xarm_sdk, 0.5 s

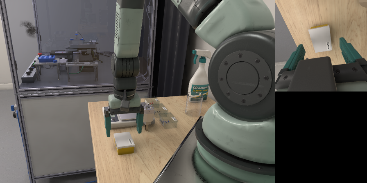R 354 -211 70, 0 0 -100, -71 -71 0, 94. Camera 4 327 465, 46 -81 -37, -86 -50 4
arm.set_servo_cartesian([354.5, -210.5, 69.5, 180.0, 0.0, -44.8])
arm.set_gripper_position(850)

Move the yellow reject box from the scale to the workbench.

arm.set_servo_cartesian([354.0, -209.4, 171.7, 180.0, 0.0, -44.9])
